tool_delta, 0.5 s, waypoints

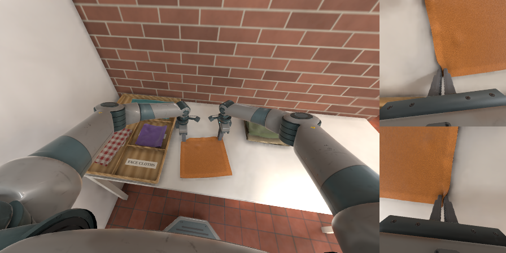R 202 761 536, 0 100 -5, -3 5 100, 8. L -38 761 526, 1 100 -5, 3 -5 -100, 8. Base. Head 8 50. Camera 1576, 0 77 64, 100 0 0

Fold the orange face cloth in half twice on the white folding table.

R499497504500500500499 L499503502500500500499 B500500500
